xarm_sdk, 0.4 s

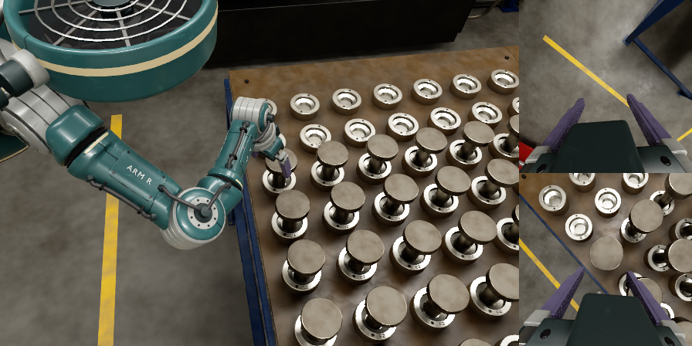R 355 -346 142, 34 -1 -94, -3 -100 0, 80. L 397 295 108, 0 0 -100, 0 -100 0, 80. Camera -147 -652 895, 49 33 -80, 58 -81 3
right.set_servo_cartesian([355.1, -345.9, 142.2, -179.8, -19.9, -1.9])
right.set_gripper_position(850)
left.set_servo_cartesian([397.1, 295.3, 107.8, -180.0, 0.0, 0.0])
left.set_gripper_position(850)

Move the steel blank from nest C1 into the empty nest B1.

right.set_servo_cartesian([384.0, -346.6, 112.2, -179.8, -19.8, -1.9])
left.set_servo_cartesian([397.0, 295.2, 107.4, -180.0, 0.0, 0.0])
